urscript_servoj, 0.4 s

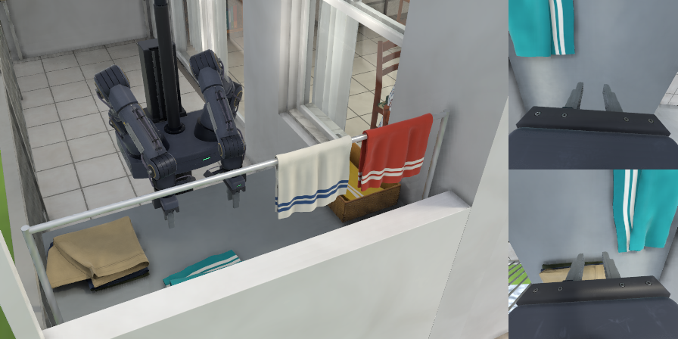R joints -7 40 -6 88 -20 55 105, 522 -204 968, 0 -1 -100, 100 0 0, 34. L joints -49 60 -46 81 23 59 -84, 522 26 969, 0 0 -100, -100 0 0, 37. Torso joints 568. Base. Camera 1794 -497 2143, -72 34 -60, 43 90 0
servoj([-0.1246, 0.6908, -0.1047, 1.5438, -0.3559, 0.9572, 1.8297]) # right
rq_move(176) # right
servoj([-0.8508, 1.0444, -0.7993, 1.4060, 0.4005, 1.0229, -1.4731]) # left
rq_move(169) # left
set_torso([0.568])
set_base([0.000, 0.000, 0.0000])

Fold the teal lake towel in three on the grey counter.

servoj([-0.0472, 0.8332, -0.1043, 1.3892, -0.3457, 0.9449, 1.7571]) # right
rq_move(183) # right
servoj([-0.7822, 1.1975, -0.7697, 1.2302, 0.4473, 1.0398, -1.4444]) # left
rq_move(183) # left
set_base([0.000, 0.000, -0.0007])
